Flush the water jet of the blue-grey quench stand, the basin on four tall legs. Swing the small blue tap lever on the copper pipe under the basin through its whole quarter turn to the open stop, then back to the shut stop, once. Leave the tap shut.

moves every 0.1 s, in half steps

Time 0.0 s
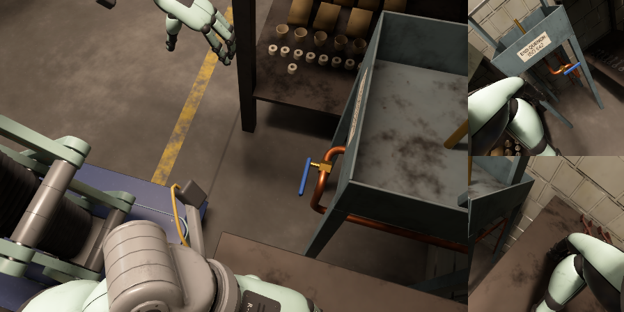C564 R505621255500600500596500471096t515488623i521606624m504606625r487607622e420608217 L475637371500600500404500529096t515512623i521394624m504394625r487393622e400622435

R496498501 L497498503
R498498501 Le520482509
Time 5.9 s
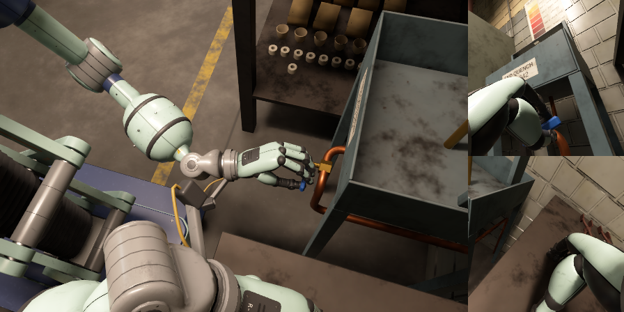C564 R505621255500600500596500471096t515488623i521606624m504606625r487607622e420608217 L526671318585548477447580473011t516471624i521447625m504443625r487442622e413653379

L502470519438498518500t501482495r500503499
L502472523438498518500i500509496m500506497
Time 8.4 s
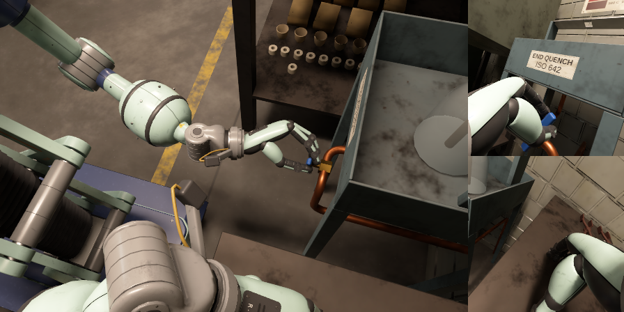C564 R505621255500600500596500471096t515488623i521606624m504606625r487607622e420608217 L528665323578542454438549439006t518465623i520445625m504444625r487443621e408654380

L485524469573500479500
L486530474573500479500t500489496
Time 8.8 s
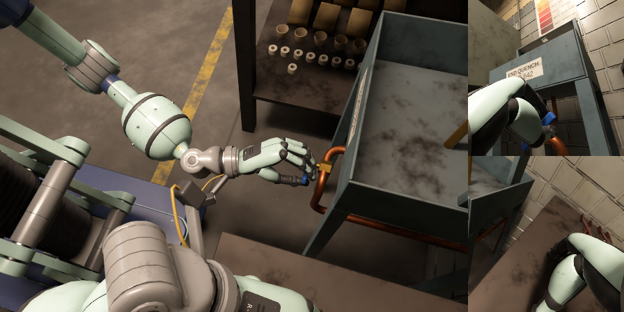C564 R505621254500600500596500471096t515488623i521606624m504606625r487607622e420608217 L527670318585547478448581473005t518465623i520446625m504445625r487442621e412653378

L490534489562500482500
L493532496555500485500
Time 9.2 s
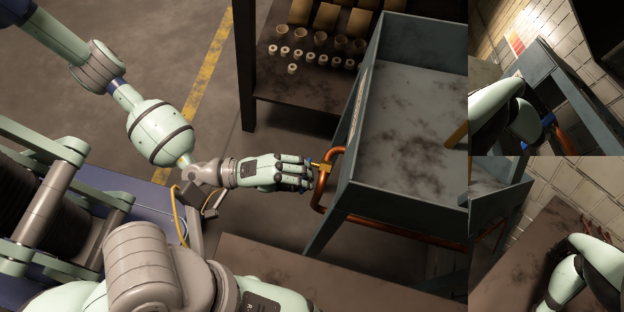C564 R505621254500600500596500471096t515488623i521606624m504606625r487607622e420608217 L526675316590543494457590505005t517465623i520446625m504445625r487442621e415652377

L495518505529500493500
L496514507520500495500
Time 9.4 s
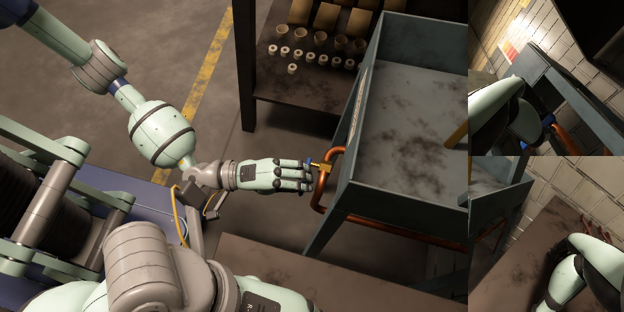C564 R505621254500600500596500471096t515488623i521606624m504606625r487607622e420608217 L526677316592540500461590517005t517465623i520446625m504445625r487442621e416652377

L496510507513500497500
L494510507
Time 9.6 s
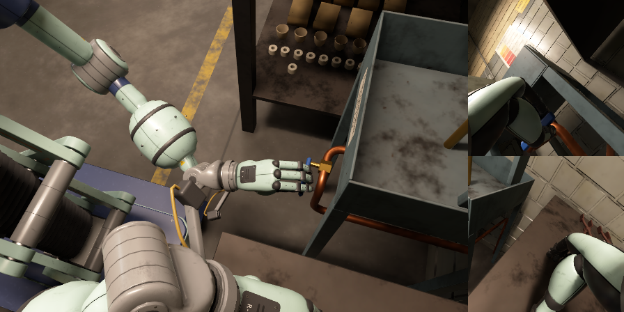C564 R505621254500600500596500471096t515488623i521606624m504606625r487607622e420608217 L526677316592538502462590521004t517464623i520446625m504445625r487442621e417652377

Lt497491497
L494508507
Lt498494498i500509497m500504498r501502500
L494512507t499498499i500503499m500501499r500501500
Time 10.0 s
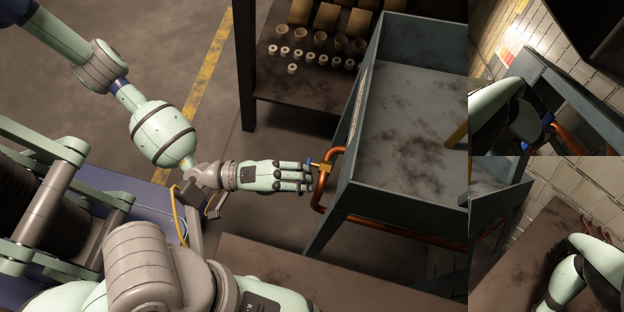C564 R505621254500600500596500471096t515488623i521606624m504606625r487607622e420608217 L526677316592538502462590522004t517464623i520446625m504445625r487442621e417652377

L494514507t501500500i499500500m500499500r500499500
Lt500501500i499500500
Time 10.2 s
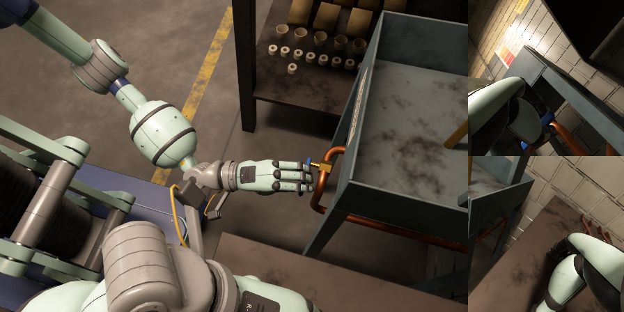C564 R505621254500600500596500471096t515488623i521606624m504606625r487607622e420608217 L526677316592538502462590522005t517464623i521443626m504444625r487440621e417652377

Lt500502500i500501499
L497510503i500502499m500500499r500500499
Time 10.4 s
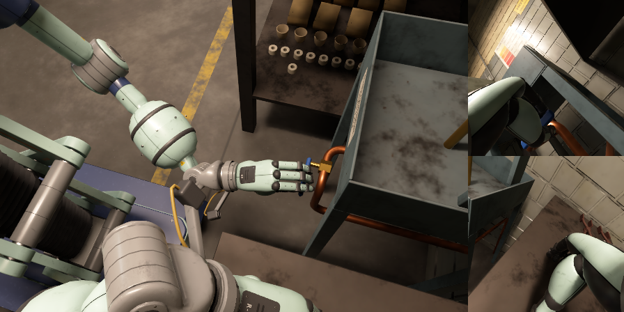C564 R505621254500600500596500471096t515488623i521606624m504606625r487607622e420608217 L526678316592538502462590522008t517465623i520441626m504443626r487439621e417652377

L496508501t500504500i500500499m500498499r500499499
L492506500t500508501i500494499m500492499r500495500
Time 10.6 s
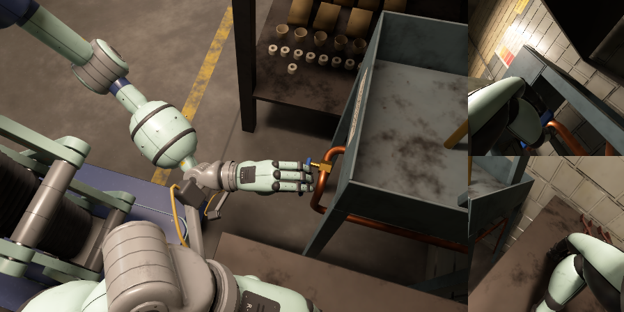C564 R505621255500600500596500471096t515488623i521606624m504606625r487607622e420608217 L526678316592538502462590522010t517466623i520441626m504442625r487437621e417652377

L485502501t499512501i500487499m500487499r500491500
L465496500t499514501i501484498m501485499r501488500
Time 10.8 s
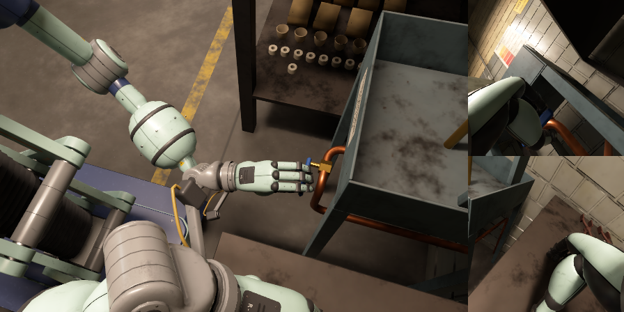C564 R505621255500600500596500471096t515488623i521606624m504606625r487607622e420608217 L525678316592539502462590522022t517472623i520435625m504435625r487433621e416652377

L444490503t499514501i501481498m501482499r501486500
L423490512t499513501i501482498m501484499r501489500
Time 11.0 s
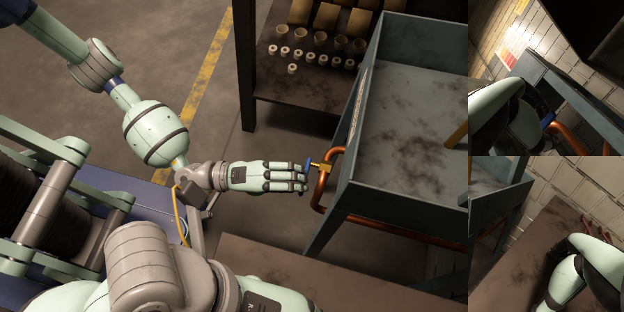C564 R505621254500600500596500471096t515488623i521606624m504606625r487607622e420608217 L520678316592539502462590522042t516481624i521424624m505425624r487425621e412653379

L418488525t499513500i500489500m500490500r500490500
L427488538t500512500i500494502m499494501r500491500
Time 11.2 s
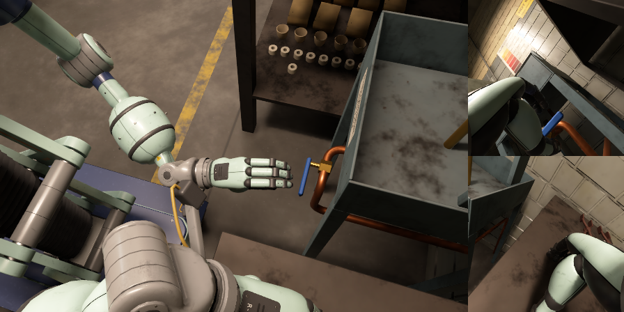C564 R505621255500600500596500471096t515488623i521606624m504606625r487607622e420608217 L511677318592539502462590523059t515488625i521413623m505415624r488418621e405654384

L445488540t500512500i500496502m499494501r500490500
L467492527t500512500i500494501m499491501r500489500
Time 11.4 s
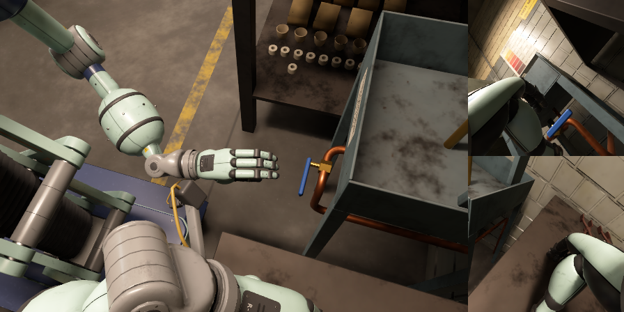C564 R505621255500600500596500471096t515488623i521606624m504606625r487607622e420608217 L505676323592539502462590523069t515496624i521411625m504412625r488412621e400653390

Lt500512500i500491500m500490500r500490500
Lt500509500i500492500m500491500r500492500
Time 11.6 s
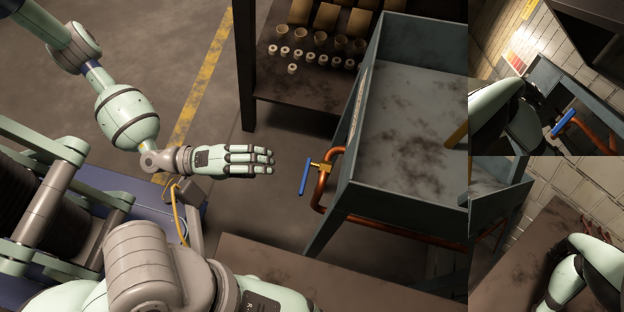C564 R505621255500600500596500471096t515488623i521606624m504606625r487607622e420608217 L503675324592539502462590523083t515504625i521406625m504406625r488405621e399653392

Lt500504500r500495500
Lt500499500i500498500
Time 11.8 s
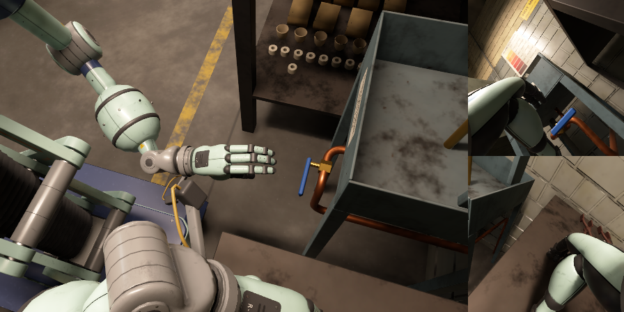C564 R505621255500600500596500471096t515488623i521606624m504606625r487607622e420608217 L503675324592539502462590523092t515508624i521401625m504401625r488401621e399653391

hold
Lt500498500
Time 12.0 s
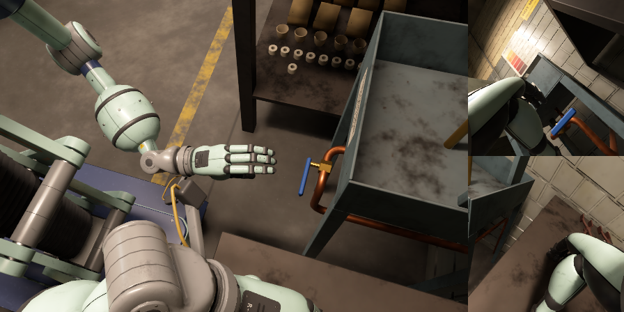C564 R505621255500600500596500471096t515488623i521606624m504606625r487607622e420608217 L503675324592538502462590523090t515506625i521401625m504401625r488400621e399653391

hold
hold
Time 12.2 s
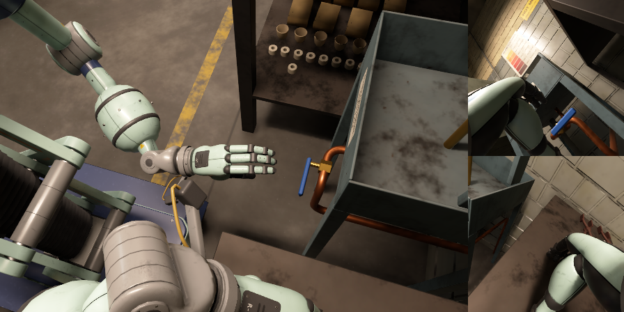C564 R505621255500600500596500471096t515488623i521606624m504606625r487607622e420608217 L503675324592539502462590523090t515505625i521401625m504401625r488400621e399653391

hold
hold
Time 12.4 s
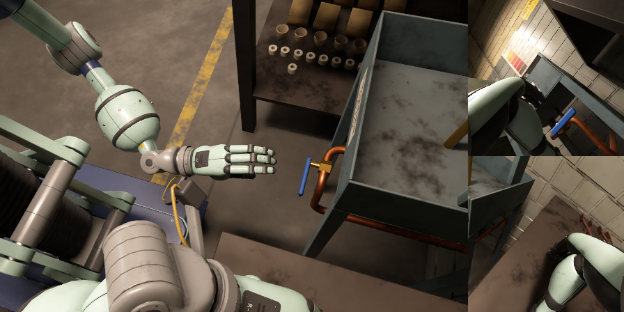C564 R505621255500600500596500471096t515488623i521606624m504606625r487607622e420608217 L503675324592538502462590523090t515505625i521401625m504401625r488400621e399653391

hold
hold
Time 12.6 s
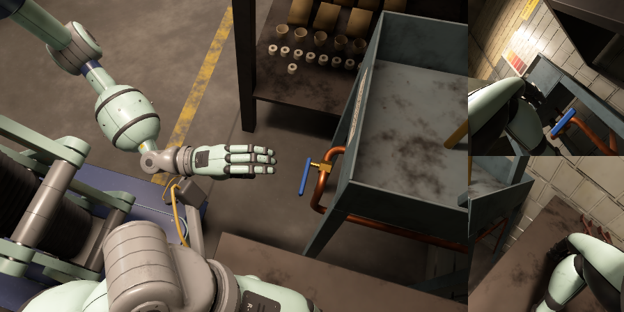C564 R505621255500600500596500471096t515488623i521606624m504606625r487607622e420608217 L503675324592539502462590523090t515505624i521401625m504401625r488400621e399653391

done
